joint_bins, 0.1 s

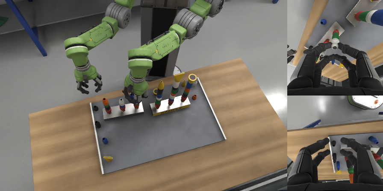R joints 23 -28 74 66 134 136 1, 450 -329 126, 13 4 -99, -30 96 0, 28, tips 18 -22 147, 18 22 147, -18 22 146, -18 -22 146. L joints -35 9 69 32 47 -127 -42, 511 -119 180, 9 -11 -99, 54 84 -4, 9, tips 18 11 144, 18 -14 146, -18 -4 145, -18 4 145. Torso joints 763. Base. Camera 902 -55 992, -45 -3 -89, -8 100 1

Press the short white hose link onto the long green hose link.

128 128 128 128 128 128 128 57 128 128 128 128 128 128 128 128 128 128 128 128 128 127 127 129 127 130 127 0 128 128 128 128 128 128 128 128 128 128 128 128 128 128 128 128
